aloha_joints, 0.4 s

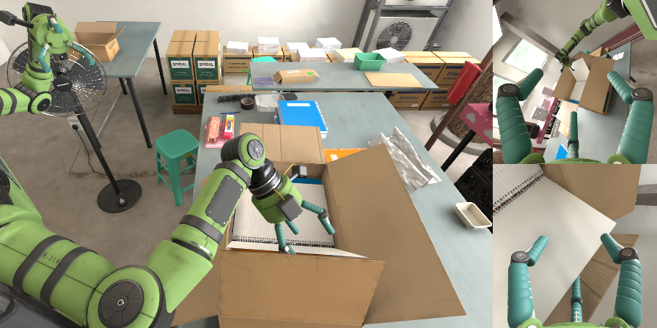R joints 78 76 -68 96 -136 102 -31, 469 -594 427, 14 -67 -73, 60 -52 60, 88. L joints 51 34 -7 116 -55 79 -46, 365 73 633, -15 -98 -12, -89 18 -41, 102. Torso joints 856. Camera 176 -670 921, 53 45 -71, 67 -74 3
[0.897, 0.601, -0.128, 2.030, -0.961, 1.385, -0.807, 1.00, 1.359, 1.333, -1.185, 1.667, -2.376, 1.782, -0.548, 0.86, 0.856]

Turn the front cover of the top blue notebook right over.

[0.897, 0.600, -0.129, 2.024, -0.961, 1.388, -0.812, 1.00, 1.241, 1.372, -1.241, 1.669, -2.444, 1.713, -0.368, 0.86, 0.856]
